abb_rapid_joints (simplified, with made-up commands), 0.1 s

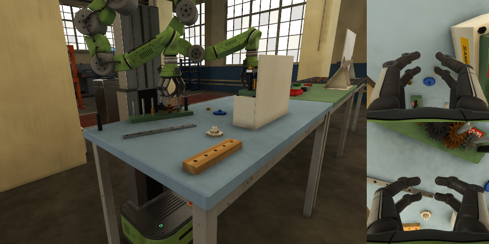R joints -40 -57 59 113 115 155 65, 224 -72 979, -1 1 -100, 1 100 1, 25, tips 19 -20 131, 18 21 131, -18 20 131, -18 -20 131. L joints 35 -38 88 61 122 145 -115, 364 396 1006, 0 0 -100, 92 -38 0, 30, tips 18 23 147, 18 -23 147, -18 -23 147, -18 23 147. Torso joints 807. Base. Camera 903 -686 1118, -68 68 -27, 71 70 -3
T_ROB_R: MoveAbsJ [-40.1,-56.8,58.6,113.2,114.9,154.9,65.2], v10, fine, tool0;
T_ROB_R: g_MoveTo 25.1;
T_ROB_R: Set_thumb [18.9,-20.2,130.8];
T_ROB_R: Set_index [18.4,20.9,130.5];
T_ROB_R: Set_middle [-18.4,20.5,130.6];
T_ROB_R: Set_ring [-18.4,-20.5,130.6];
T_ROB_L: MoveAbsJ [35.0,-38.1,88.3,61.0,122.5,144.5,-115.0], v10, fine, tool0;
T_ROB_L: g_MoveTo 30.2;
T_ROB_L: Set_thumb [18.5,22.8,146.7];
T_ROB_L: Set_index [18.4,-23.4,147.1];
T_ROB_L: Set_middle [-18.4,-23.3,146.9];
T_ROB_L: Set_ring [-18.4,22.7,146.9];
Set_torso [806.7];
Set_base [0.0,0.0,0.0];

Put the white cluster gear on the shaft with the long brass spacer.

T_ROB_R: MoveAbsJ [-31.4,-50.1,60.4,104.5,116.1,152.6,57.5], v400, fine, tool0;
T_ROB_R: g_MoveTo 25.0;
T_ROB_R: Set_index [18.4,20.7,130.4];
T_ROB_R: Set_middle [-18.4,20.0,130.4];
T_ROB_R: Set_ring [-18.4,-20.6,130.5];
T_ROB_L: MoveAbsJ [34.9,-38.0,88.3,60.9,122.5,144.6,-115.0], v10, fine, tool0;
T_ROB_L: g_MoveTo 29.8;
T_ROB_L: Set_thumb [18.5,22.2,146.7];
T_ROB_L: Set_index [18.4,-23.5,147.0];
T_ROB_L: Set_middle [-18.4,-23.4,146.9];
T_ROB_L: Set_ring [-18.4,23.1,146.8];
Set_base [0.3,0.0,0.0];
